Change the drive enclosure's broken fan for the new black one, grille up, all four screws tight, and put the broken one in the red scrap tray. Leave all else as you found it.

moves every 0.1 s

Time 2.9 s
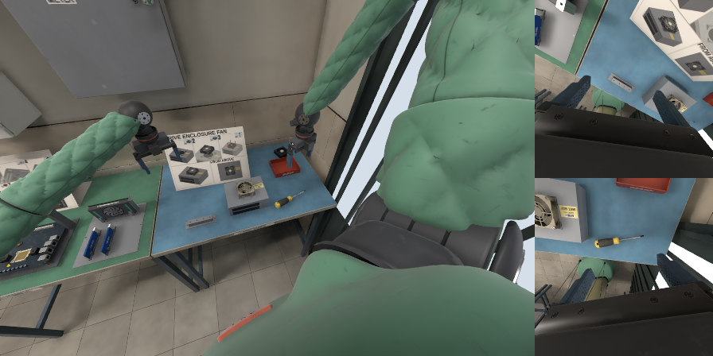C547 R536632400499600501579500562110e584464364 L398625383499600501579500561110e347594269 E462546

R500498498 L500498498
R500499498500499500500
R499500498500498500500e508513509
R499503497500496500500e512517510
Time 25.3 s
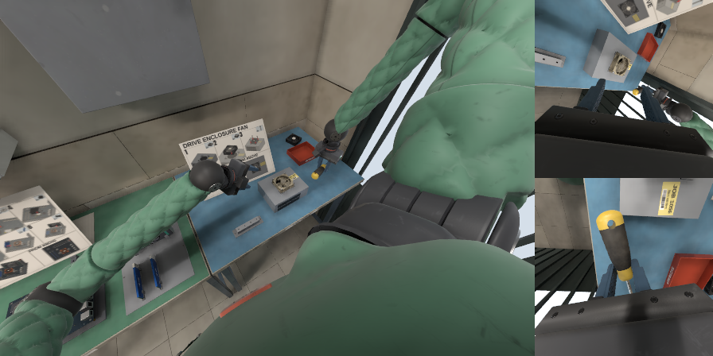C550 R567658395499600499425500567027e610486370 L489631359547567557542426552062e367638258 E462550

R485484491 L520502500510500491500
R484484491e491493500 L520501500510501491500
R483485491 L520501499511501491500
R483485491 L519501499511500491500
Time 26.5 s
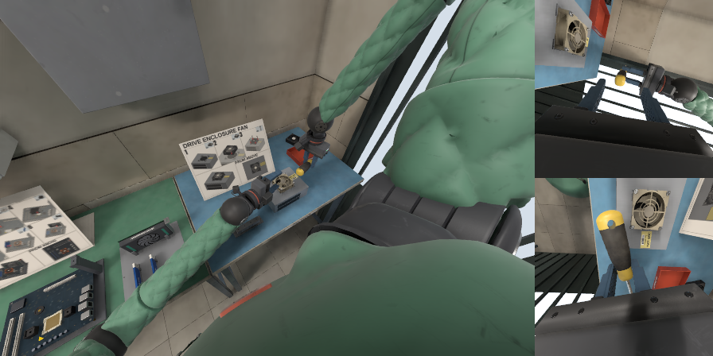C550 R546641385500600500425500567027e600473366 L513633361564515575510401511062e391666237 E462550

R487490492e516511499 L515501498508501494500
R489491493e516512500 L514500498507500494500
R492492495 L510500498505500495500
R493493495 L506499499504500496500
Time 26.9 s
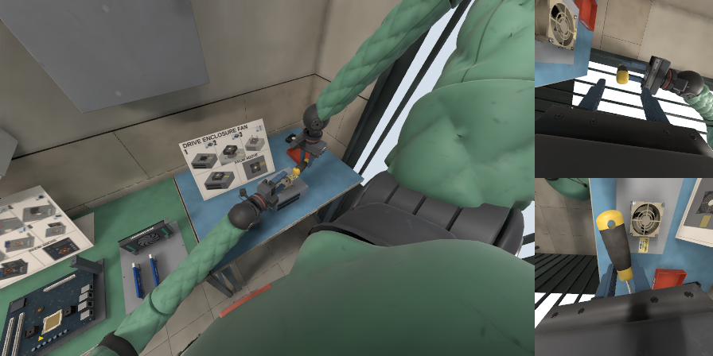C550 R542637383499600499425500567027e604475365 L518633361565503576502400502062e398671233 E462550

R494494496 L503499499503500497500
R496496497 L502499498502500499500
hold
R500498498
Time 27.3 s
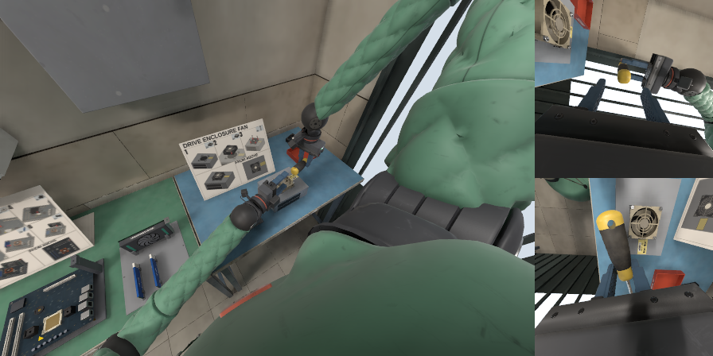C550 R541636383500600499425500567027e604474365 L519633361565500576500400500062e400672232 E462550

hold
R500498498501500500500
R500498498
hold
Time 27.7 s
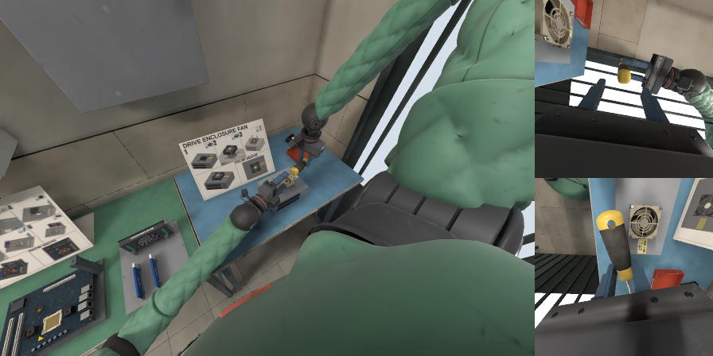C550 R541636383499600500425499567027e604474365 L519633361565500576501400500062e400672232 E462550

hold
hold
L500498498
L500497497
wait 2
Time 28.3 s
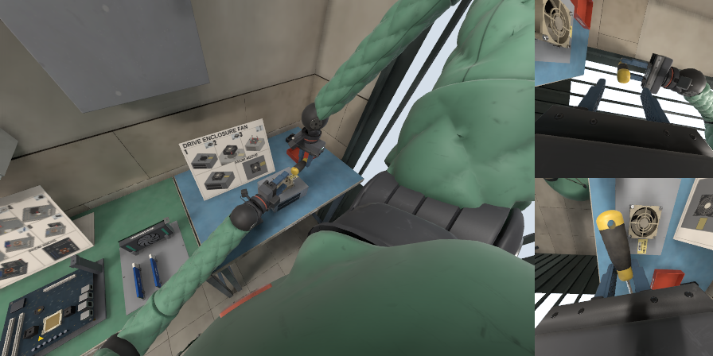C550 R541636383499600500425500567027e604474365 L519633360565500576501400500062e400672232 E462550

hold
L501499500
L504499503
L508498507
L510498510499500501500
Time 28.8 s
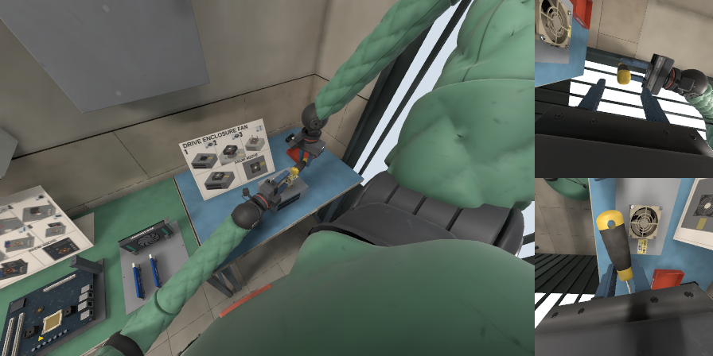C550 R541636383499600500425500567027e604474365 L521633362565500576501400500062e402672234 E462550

L512498512498500502500
L513498512
L513499513499500501500
L513499512
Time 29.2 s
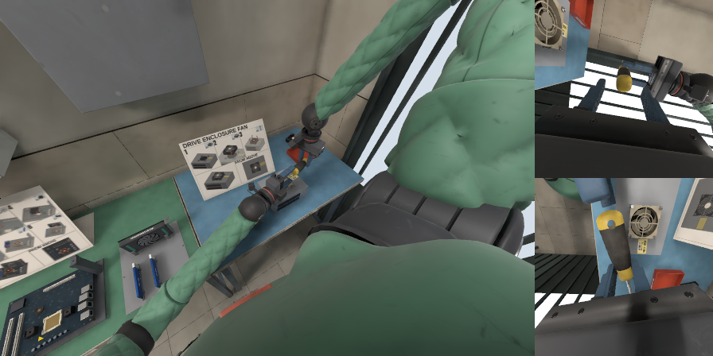C550 R541636383499600500425500567027e604474364 L526633368565503576503400502062e407672240 E462550

L513498512500500501500e510496521
L512499512
L512499513
L512500512
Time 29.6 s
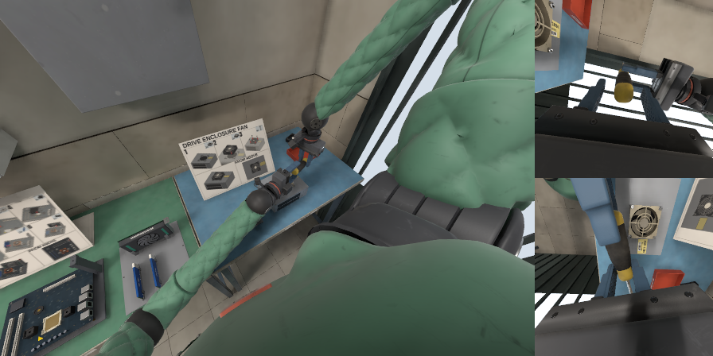C550 R541636383499600500425500567027e604473364 L532633374565504575503400502062e412671247 E462550

L512499512
L511499511
L509498507
L505499504
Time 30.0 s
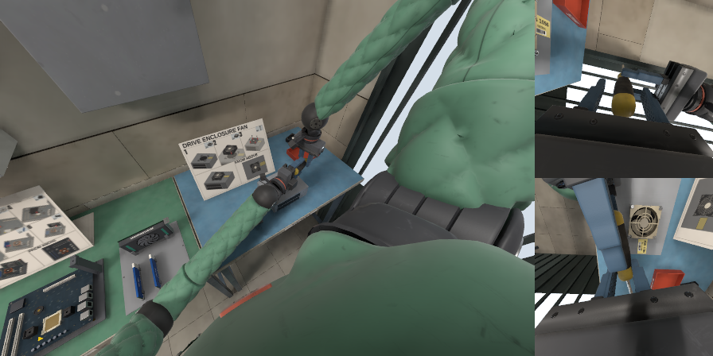C550 R541636383499600500425500567027e604473364 L537634379565504575503400502062e417671251 E462550

hold
L500498499
hold
hold
L500498498500500500460
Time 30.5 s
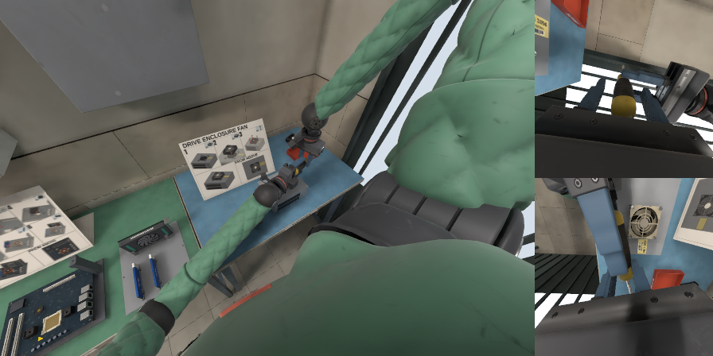C550 R541636383499600500425500567027e604473364 L537634380565504576503400502062e417671252 E462550

L500499498500500500460
L500499499500500500460
L500498499500500500460
L500498498500500500467
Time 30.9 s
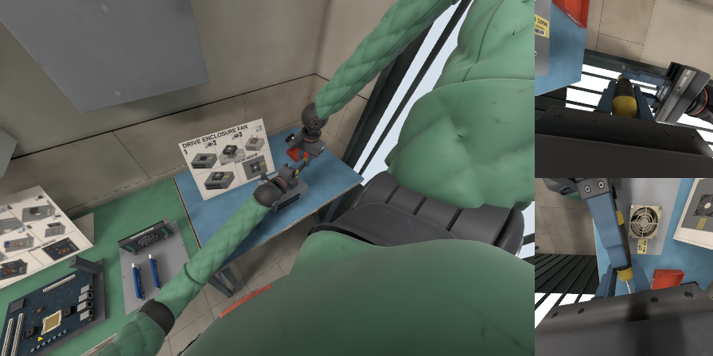C550 R541636383499600500425500567027e604473364 L537634380565504576504400503029e417671252 E462550

hold
L500498498
hold
hold
R500499499500500500533
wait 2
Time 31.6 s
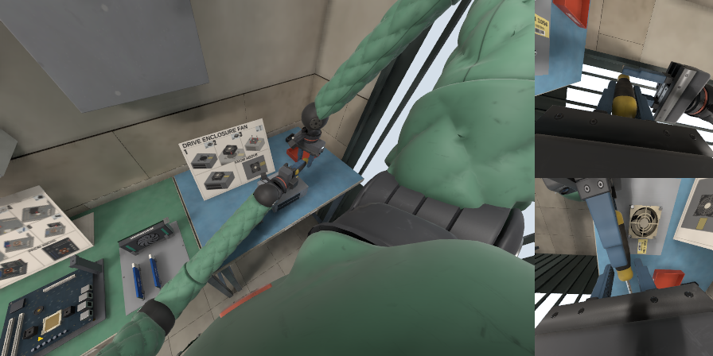C550 R541636383499600500425500567048e604473364 L537634380565504576504400503029e417671252 E462550

hold
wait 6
R500498498
R500497498
R500495499
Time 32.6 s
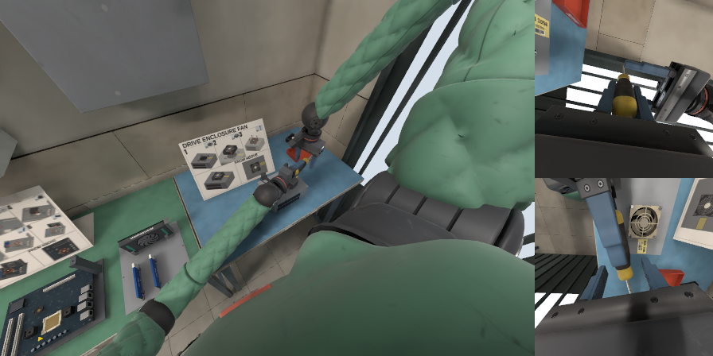C550 R541636383499600500425500567060e604473364 L537634380565504576504400503029e417671252 E462550

R501492500
R501489500
R502487501
R503485503
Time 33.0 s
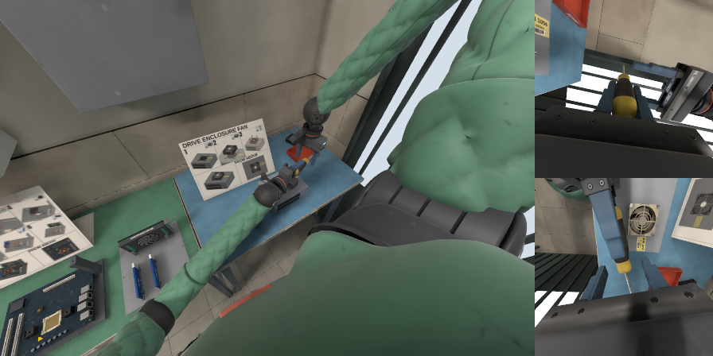C550 R542631384499600500425500567060e606471361 L537634380565504575504400503029e417671252 E462550

R504484505
R506485507
R508487510e509501495 L500498499500501501500
R510491513 L500498499500502503500
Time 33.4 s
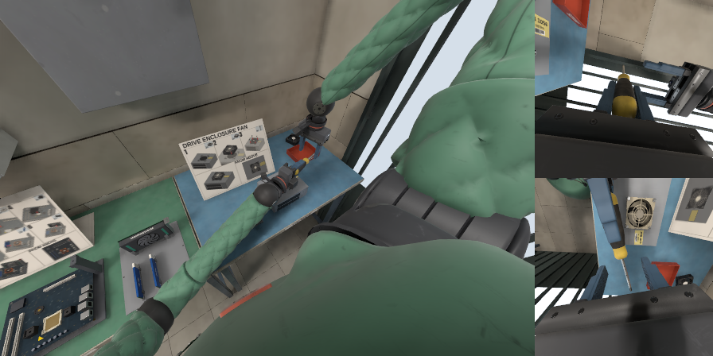C550 R544626388499600500425500567060e609468356 L537634380566505575505400503029e416670253 E462550

R511495516 L500498500500503505500e480482523
R513499518 L501499499499505507500
R513500519 L501498500499507509500
R514500519e510513505 L500498499499508511500
